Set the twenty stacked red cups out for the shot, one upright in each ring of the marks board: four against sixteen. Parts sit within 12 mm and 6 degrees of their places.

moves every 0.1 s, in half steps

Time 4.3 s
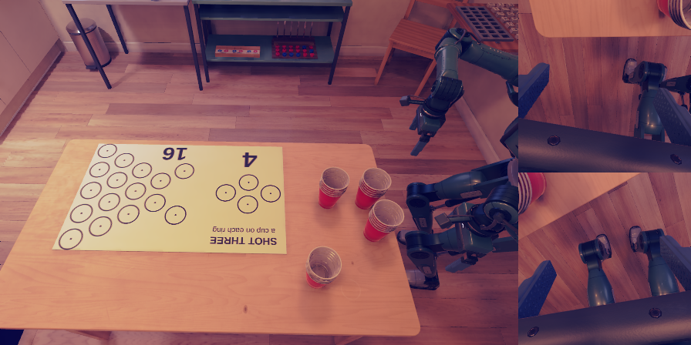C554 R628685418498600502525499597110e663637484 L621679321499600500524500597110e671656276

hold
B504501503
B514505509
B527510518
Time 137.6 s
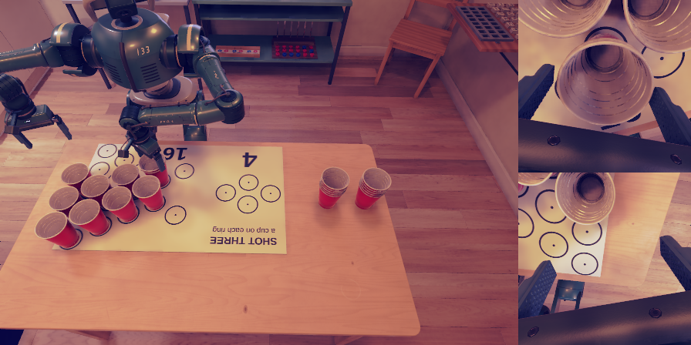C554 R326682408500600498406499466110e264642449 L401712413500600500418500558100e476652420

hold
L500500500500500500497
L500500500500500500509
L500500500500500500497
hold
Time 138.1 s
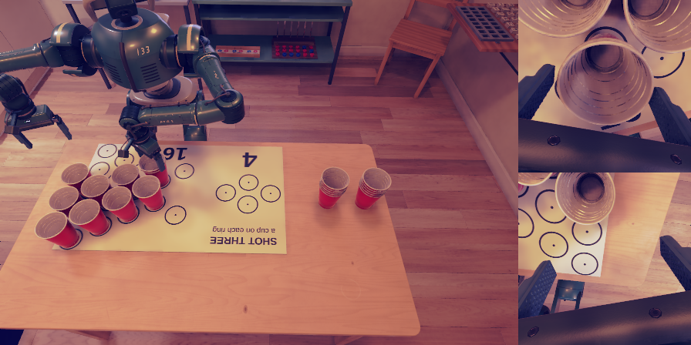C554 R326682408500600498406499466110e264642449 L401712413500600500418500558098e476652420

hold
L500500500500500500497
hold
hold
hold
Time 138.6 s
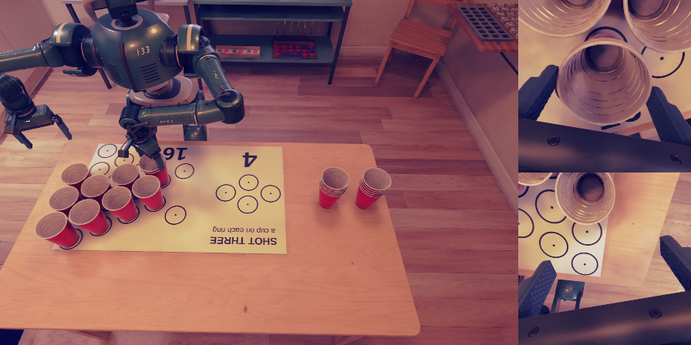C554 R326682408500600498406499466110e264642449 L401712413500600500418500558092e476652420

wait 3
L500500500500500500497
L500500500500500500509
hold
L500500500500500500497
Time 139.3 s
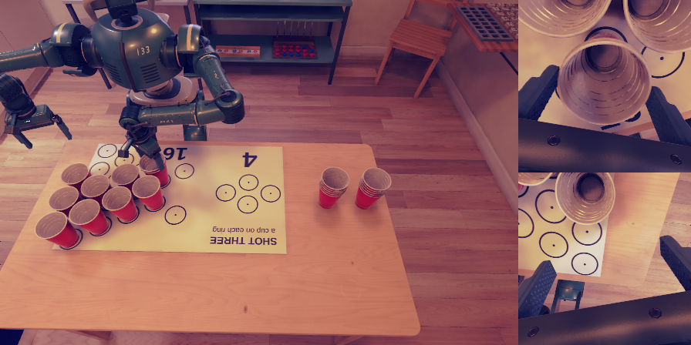C554 R326682408500600498406499466110e264642449 L401712413500600500418500558091e476652420

hold
hold
hold
hold
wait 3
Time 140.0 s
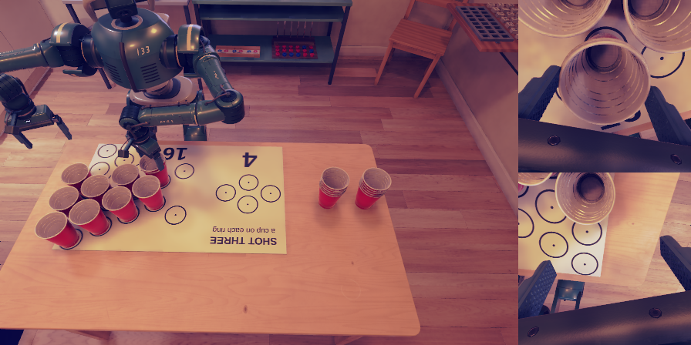C554 R326682408500600498406499466110e264642449 L401712413500600500418500558089e476652420

L500500500500500500503
hold
L500500500500500500497
hold
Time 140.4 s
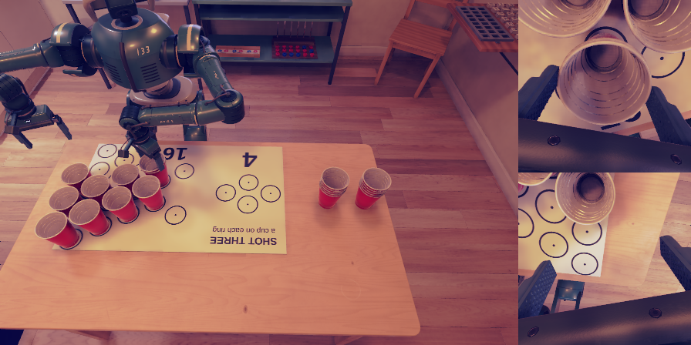C554 R326682408500600498406499466110e264642449 L401712413500600500418500558091e476652420

hold
L500500500500500500496
L500500500500500500509
hold
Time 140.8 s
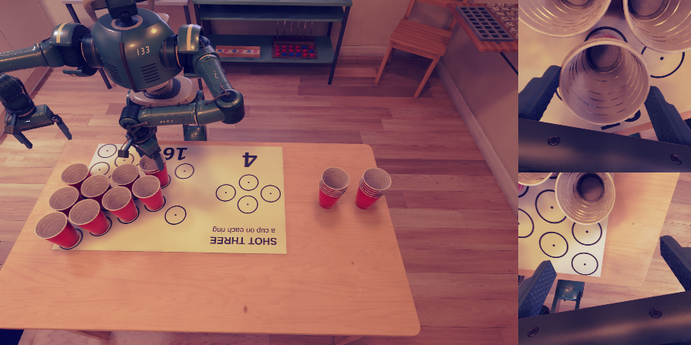C554 R326682408500600498406499466110e264642449 L401712413500600500418500558089e476652420

hold
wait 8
L500496500
L500492500
L500488500
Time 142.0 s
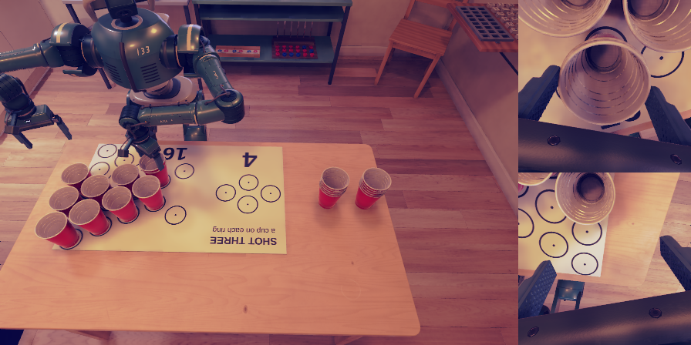C554 R326682408500600498406499466110e264642449 L401711413500600500418500558089e476652420

L500488500
L500488500
L498488500
L498492500
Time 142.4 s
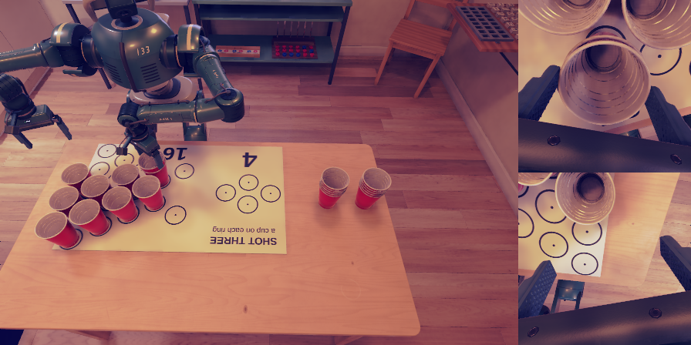C554 R326682408500600498406499466110e264642449 L401708413500600500418500558089e476651420

hold
hold
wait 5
L500492500
L500482500
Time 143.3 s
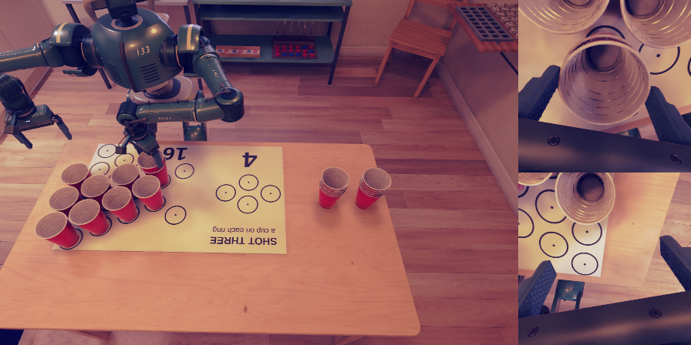C554 R326682408500600498406499466110e264642449 L400707413500600500418500558089e476650420

L502468500
L502458502
L502448502
L500444500
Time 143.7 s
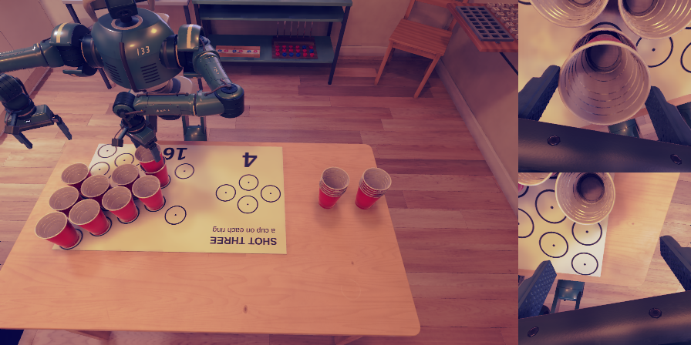C554 R326682408500600498406499466110e264642449 L401698413500600499418500558089e476646421

L500442500
L498444500
L500444500e496466504
L504446496500498500500e498466506
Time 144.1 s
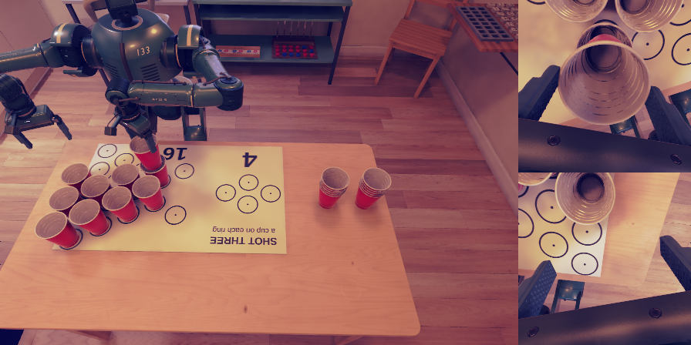C554 R326682408500600498406499466110e264642449 L401687413500600499418500558089e475640421

L506456490500494500500
L508464482500488500500
L510478478500486500500
L512488476500484500500
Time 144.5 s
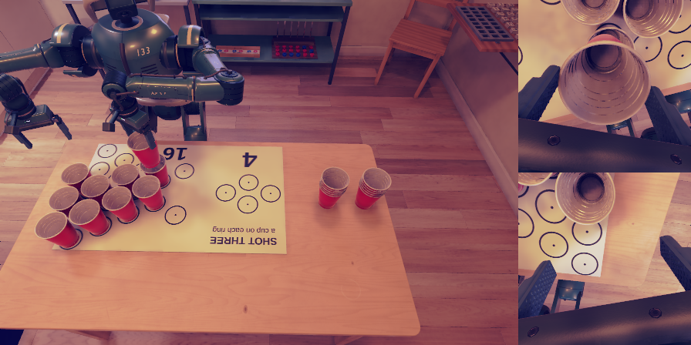C554 R326682408500600498406499466110e264642449 L402679410500600499414500551089e476636422

L514496474500482500500
L516498470500480500500
L518500468500478498500
L520500466500478498500
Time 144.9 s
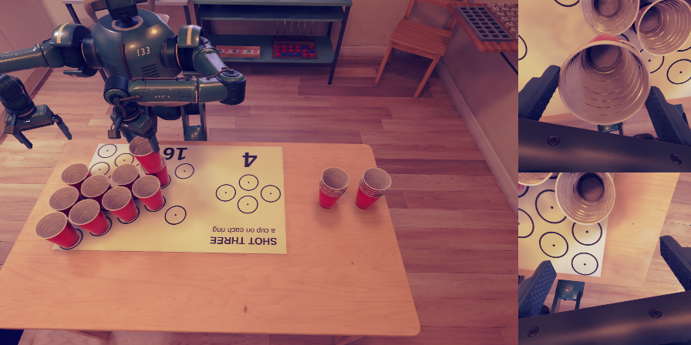C554 R326682408500600498406499466110e264643449 L406679403500600500407501537089e477636423

L522500464500478500500
L522502464500478500500
L522502466498476500500
L520500466498476500500
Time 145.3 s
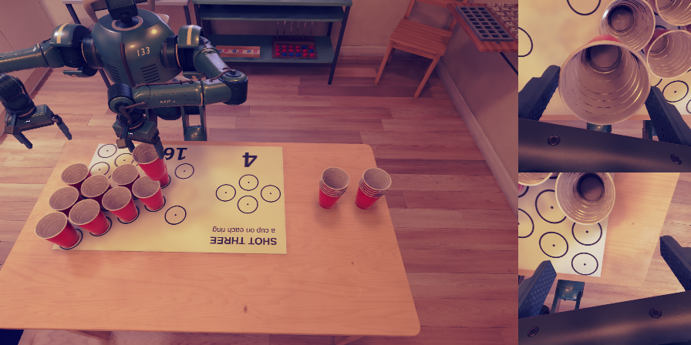C554 R326682408500600498406499466110e264643449 L409679396500600500403500523089e479637423

L520500466500478500500
L518500464500478500500
L518500466500478500500
L518500466500478500500e500494500
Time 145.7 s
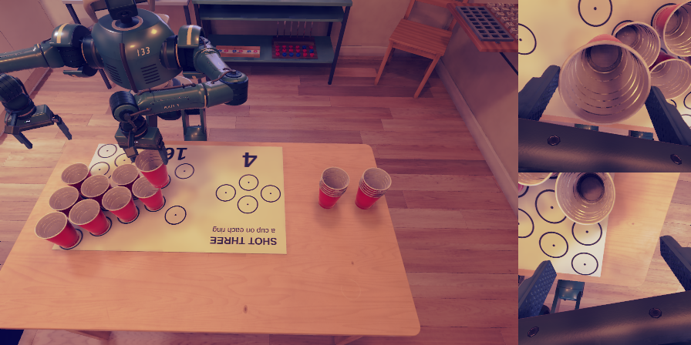C554 R326682408500600498406499466110e264643449 L413679388500600500400500505089e479637423

L518502466500478500500
L518502466498476500500
L520502466498478500500
L522500466500478500500
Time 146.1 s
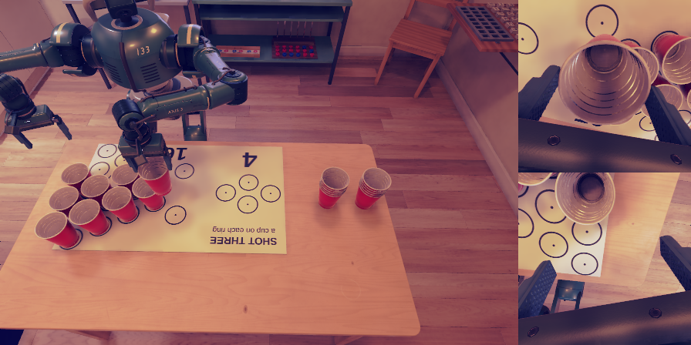C554 R326682408500600498406499466110e264642449 L417679380500600499401500488089e479637423

L520504468500480500500
L516510472500482500500
L514524476500486500500
L512540482500488500500
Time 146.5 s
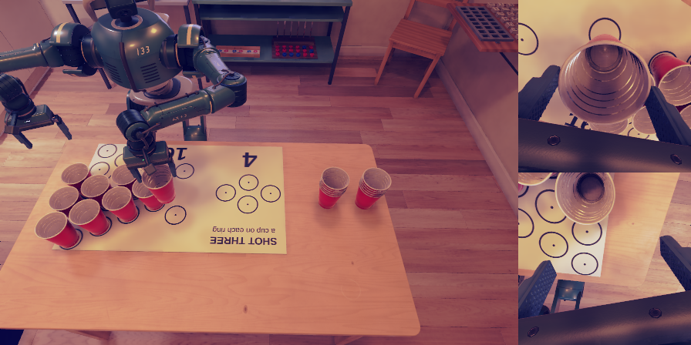C554 R326682408500600498406499466110e264642449 L421683374500600500403500476089e478638423

L508554490
L504560498
L500564498e504522500
L498566498
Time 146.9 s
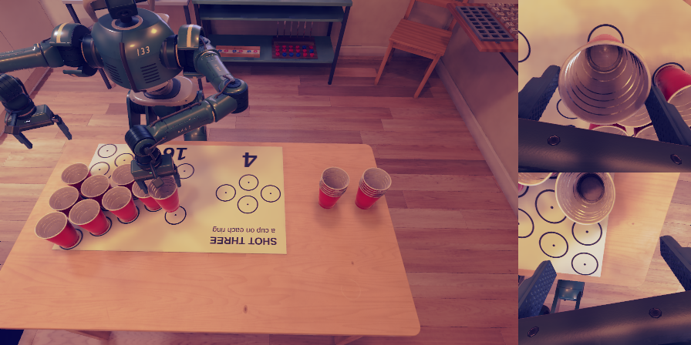C554 R326682408500600498406499466110e264642449 L421694373500600500403500474089e479643422

L496564500
L498560504
L500554502
L500548500
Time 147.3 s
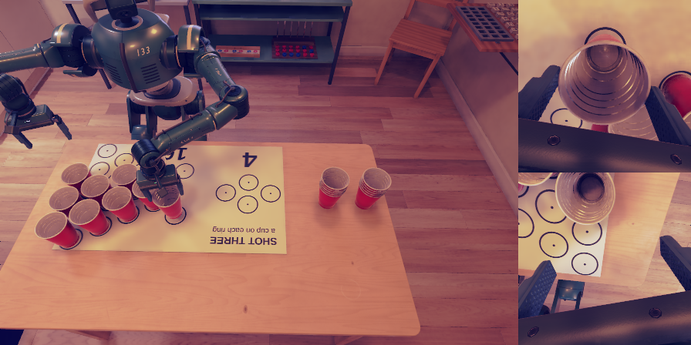C554 R326682408500600498406499466110e264642449 L421708374500600500403500474089e479649422

L500538500
L502528502
L502520502
L500516500
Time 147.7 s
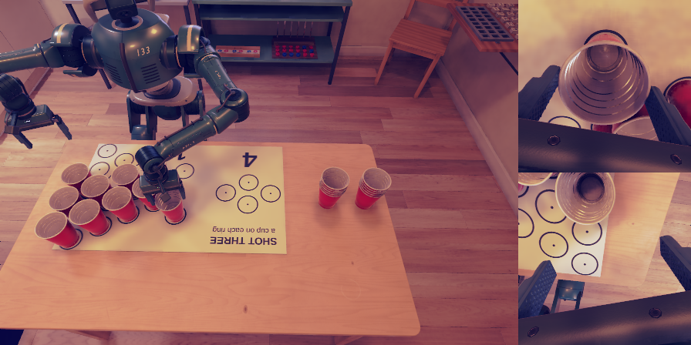C554 R326682408500600498406499466110e264642449 L421714374500600500403500474089e479652422

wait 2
L500500500
hold
L500500500500500500511
hold
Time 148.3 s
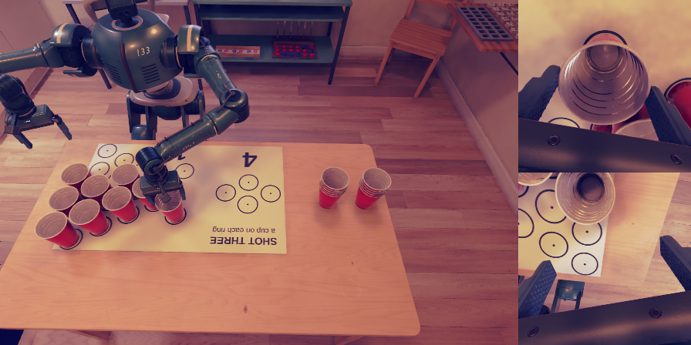C554 R326682408500600498406499466110e264642449 L421715374500600500403500474092e479653422

hold
hold
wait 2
L500494500
L498484500
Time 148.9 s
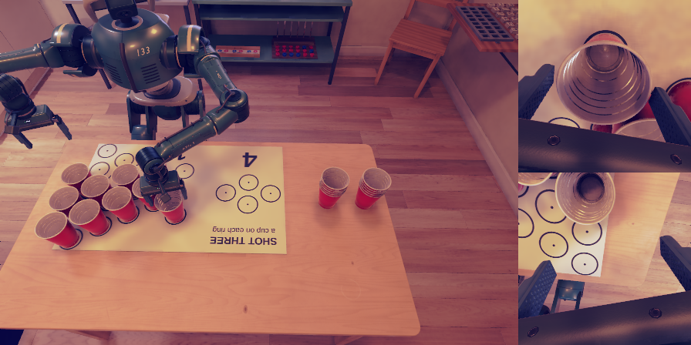C554 R326682408500600498406499466110e264642449 L421714374500600500403500474100e479653422

L500468498
L500456500500500500509
L504444502e506468504
L508438510500504500500
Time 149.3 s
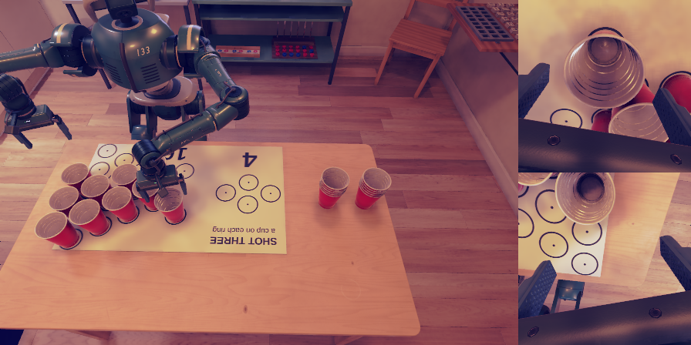C554 R326682408500600498406499466110e264642449 L421706374500600500403500474109e480649422

L516434522500508500500
L524442536500514500500
L532450544500518500500
L532462550500520500500
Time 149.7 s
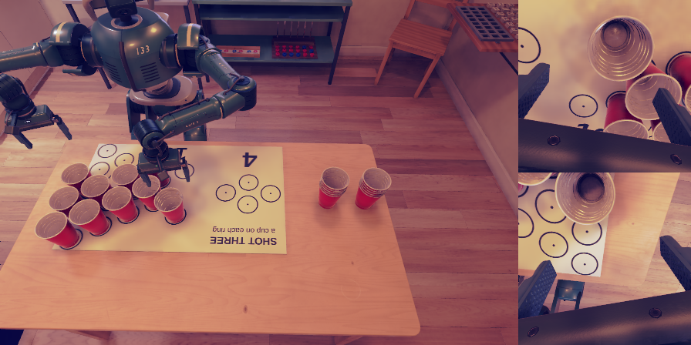C554 R326682408500600498406499466110e264642449 L426693381500600499401500483109e486643427

L530470548502518500500
L526474544502516498500
L522478536500514498500
L518484530500512500500
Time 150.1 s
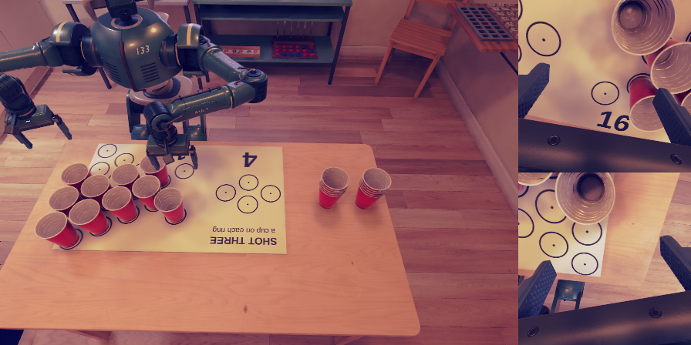C554 R326682408500600498406499466110e264642449 L432687390501600499400501496109e494642433

L514488520502508500500
L510492512502504500500
L504496506
hold
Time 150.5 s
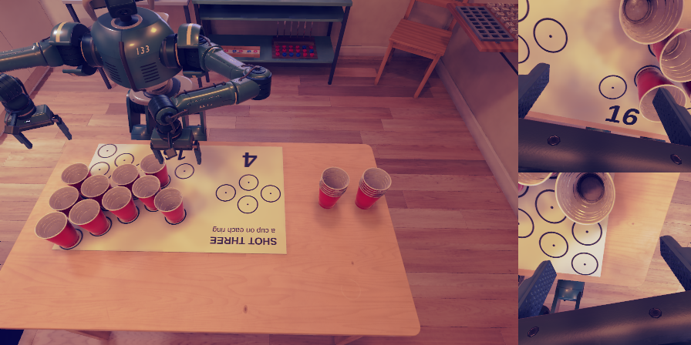C554 R326682408500600498406499466110e264642449 L434685393500600500400500500109e496641435

hold
hold
B500501500
B500502500
B500504500
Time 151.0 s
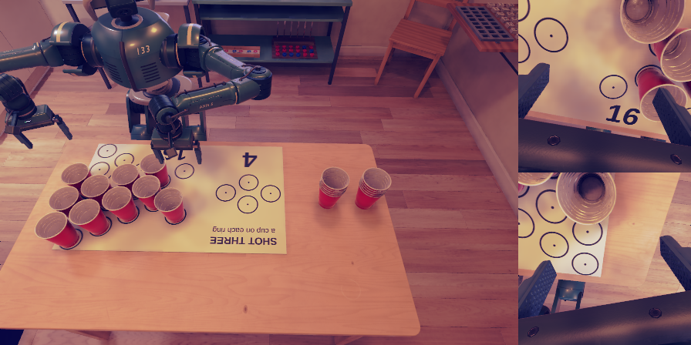C554 R326682408500600498406499466110e264642449 L435685393500600500400500499109e497641435

B499507500
B499509500
B499512499
B499514499
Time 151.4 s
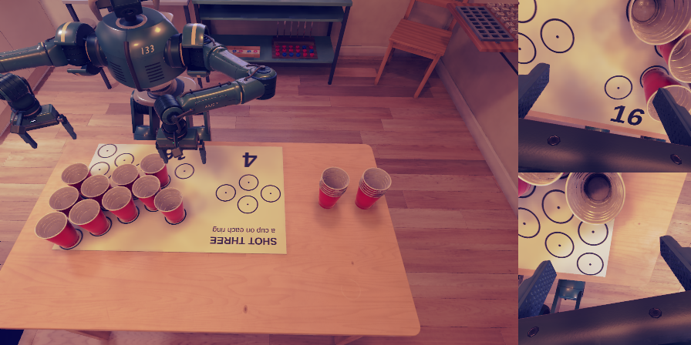C554 R330682408500600498406499466110e268642450 L439685394500600500400500500109e500641435

B498516499
B498517500
B498520500
B498522499
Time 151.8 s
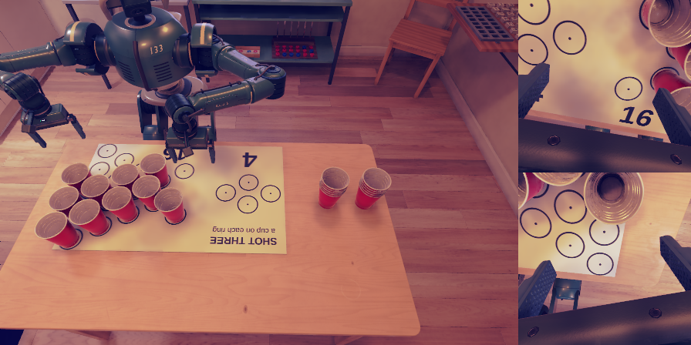C554 R338682409500600498406499466110e275642451 L446685394500600500400500500109e507641436

B498524499
B498526499
B498528499
B498529499
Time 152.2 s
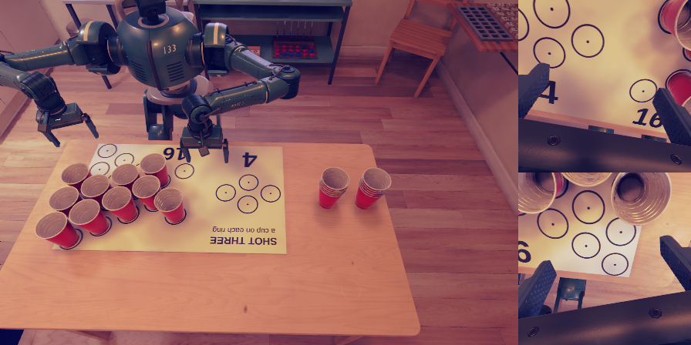C554 R349682410500600498406499467110e286642452 L457685395500600500400500500109e518641436

B497531499
B497533499
B497534499
B497535499
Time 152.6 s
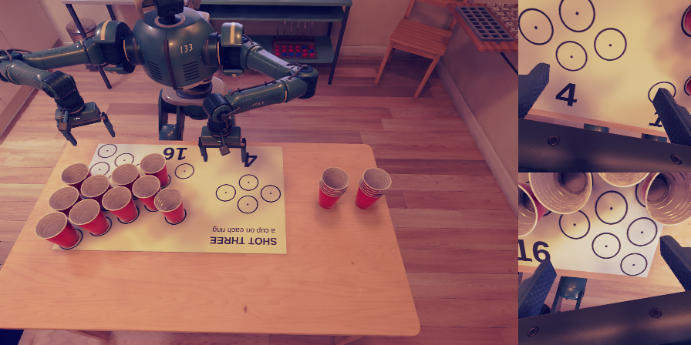C554 R361682411500600498406499467110e299642453 L469685396500600500400500500109e532641437

B497536499
B496537499
B496539499
B496539499
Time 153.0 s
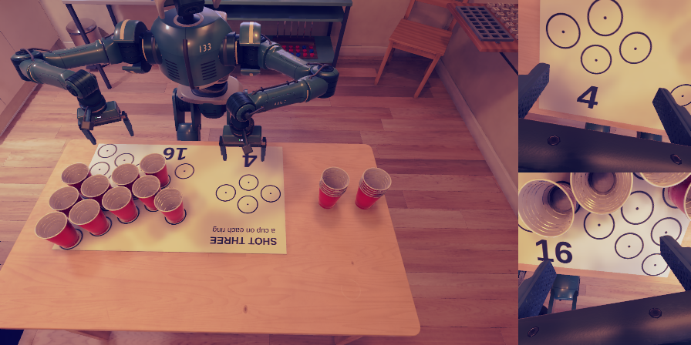C554 R378682413500600498406499467110e315642455 L487685397500600500400500501109e547641438

B497540499
B497541498
B497541498
B496541499
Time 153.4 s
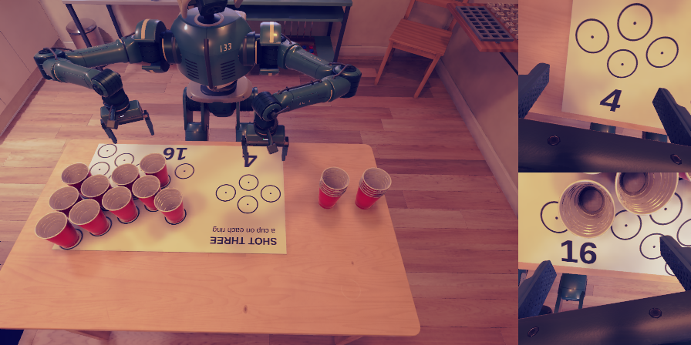C554 R395682414500600498405499468110e332642457 L503685398500600500400500501109e564641438

B496541499
B496542499
B496542499
B496542499
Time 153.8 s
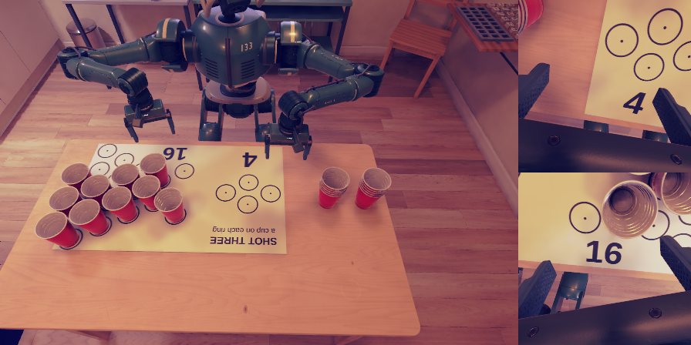C554 R413682416500600498405499468110e349642458 L521685399500600500400500501109e581641439

B497541498
B497541498
B497540499
B496539499
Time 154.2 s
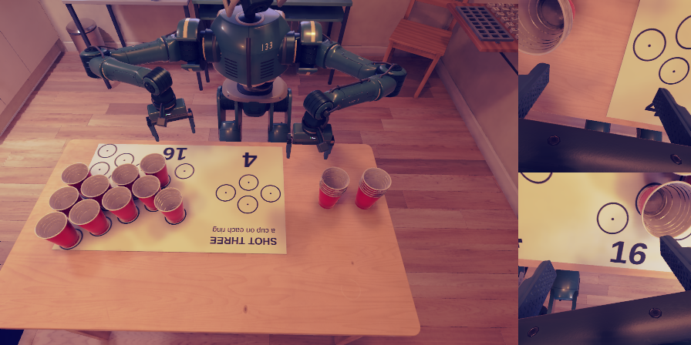C554 R430682417500600498405499468110e366642460 L538685400500600500400500502109e599641440

B496538499
B497537499
B497536499
B497535499
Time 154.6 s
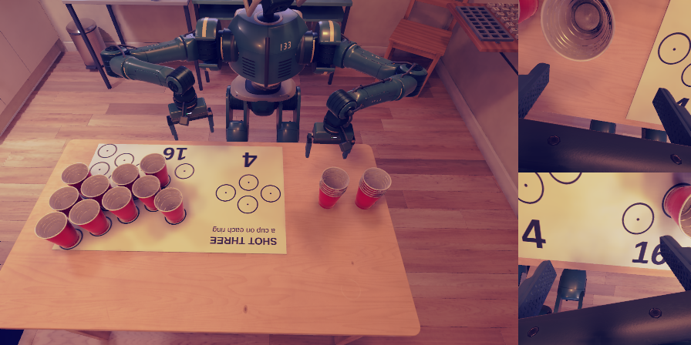C554 R445682418500600498405499469110e382642461 L553686401500600500400500502109e614641440

B497534499
B497533499
B497531499
B497530499
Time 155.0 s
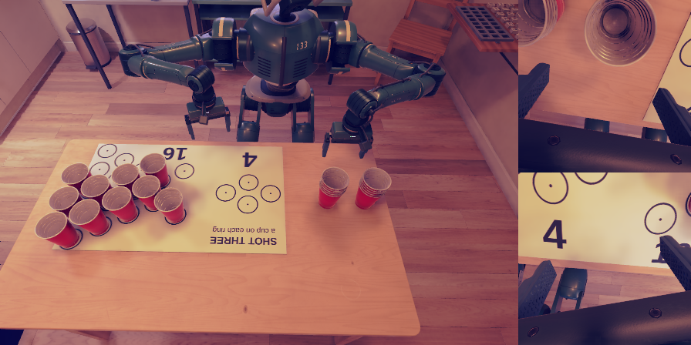C554 R458682419500600498405499469110e396642462 L566685401500600500400500502109e628641441

B498528499
B498526499
B498523499
B498522499
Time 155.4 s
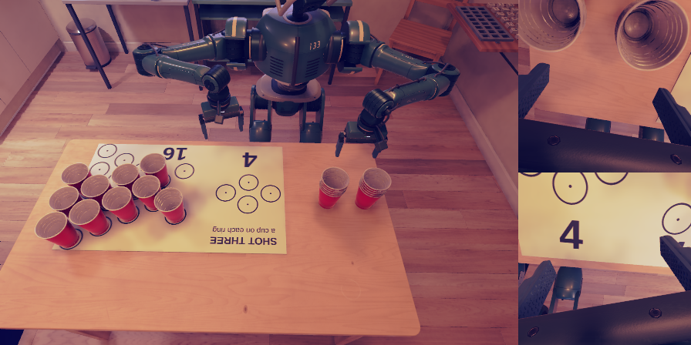C554 R468682420500600498405499469110e407642463 L576686402500600500400500503109e639641441

B498520499
B498518499
B499516500
B499513500
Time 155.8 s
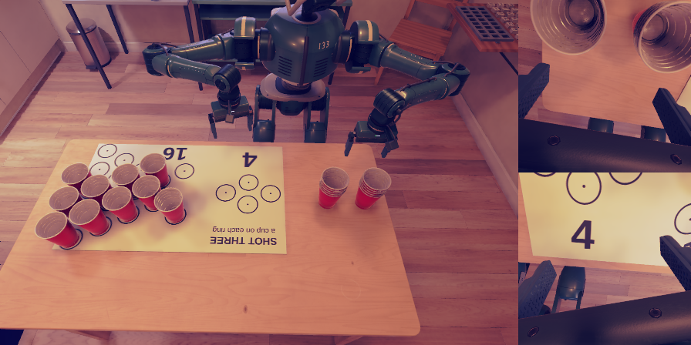C554 R475682420500600498405499469110e415642464 L583685402500600500400500503109e647641441

B499511500
B499509499
B499507500
B500504500
